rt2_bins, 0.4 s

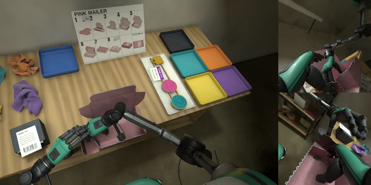R 453 102 817, 1 0 -100, -1 100 0, 72, tips 15 3 124, 21 90 125, 4 90 125, -12 91 122, -28 93 108. L 427 162 902, 36 -80 -47, -19 43 -88, 96, tips 15 10 123, 21 -106 124, 4 -106 125, -13 -107 122, -28 -103 103. Base. Camera 182 103 1654, 45 -29 -84, -35 -93 13

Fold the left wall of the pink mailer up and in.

0 128 128 128 128 128 128 51 128 128 128 128 128 128 128 128 128 128 128 128 128 128 128 124 142 128 128 128 128 0 128 128 128 128 128 128 128 128 128 128 128 128 128 128 128 128 128 128
